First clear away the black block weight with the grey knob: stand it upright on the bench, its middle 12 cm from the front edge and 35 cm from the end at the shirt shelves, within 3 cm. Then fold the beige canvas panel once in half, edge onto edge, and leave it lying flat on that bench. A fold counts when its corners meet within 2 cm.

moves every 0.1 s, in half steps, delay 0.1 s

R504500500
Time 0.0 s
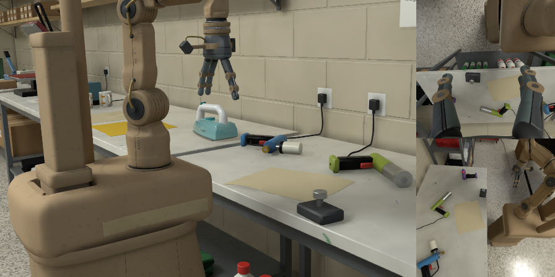C512 R504532533500600500447500585106t500437622i510562623m490562623e459484559

R506502500500498500500t500506500i500494500m500494500
R508506501500494500500t500512500i500489500m500489500
R512510503500486500500i500489500m500489500
R520516503500478500500t500510499i500490499m500490499
R528522502500468500500t500507499i500490499m500490499
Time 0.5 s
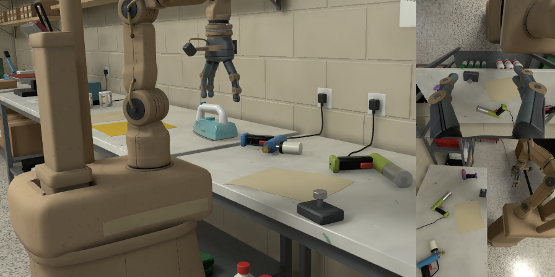C512 R506534533500600500440500580089t500448623i510552624m490552624e460484558

R534528504500460500500t500506500i500489500m500489500
R543536507500450500500t500505500i500488500m500488500
R549542508498442500500t500506500i500494500m500494500
R551544508498438498500t500507500i500495500m500495500
R553546508498434496500t500508500i500496500m500496500
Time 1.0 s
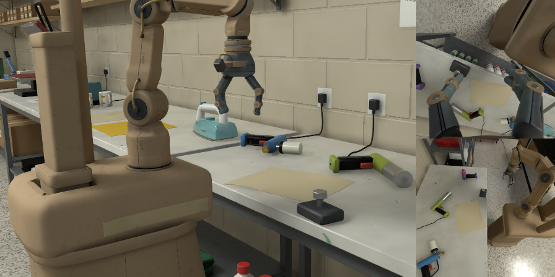C512 R515542535499600499414500550068t500455622i510538623m490538623e467485555

R555548508498432496500t500503500i500499500m500499500
R555548508496432496500t500506500i500492499m500492499
R553548508494434494500t500499500i500498500m500498500
R553548510494434494500t500503500
R553546510494432494500t500505499i500497500m500497500
